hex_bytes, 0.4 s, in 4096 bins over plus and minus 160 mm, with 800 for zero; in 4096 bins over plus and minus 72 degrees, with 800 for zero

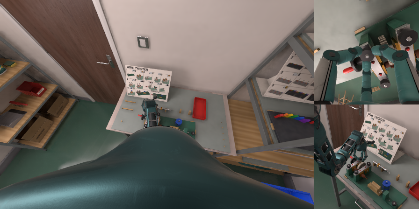R -68 791 379, 0 100 0, 37 0 -93, 22, tips 0 -18 152, 17 10 152, -17 10 151. Base. Camera 912, 0 87 50, 100 0 0

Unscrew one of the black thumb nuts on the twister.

7FF80E7FF7FD80948FF408008397D97BB7E37AB8397DC7B5800800800
